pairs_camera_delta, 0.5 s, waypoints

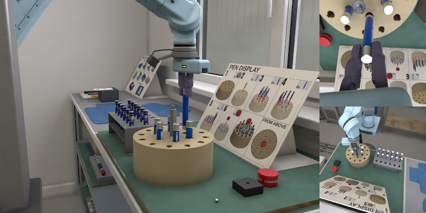R 66 -42 828, 1 98 20, -60 -16 79, 15. Camera 350, 0 -98 -20

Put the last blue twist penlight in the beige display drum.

position x=+1 y=+10 z=+3 rotation rx=+0.0 ry=-0.5 rz=-0.1 grip=-5
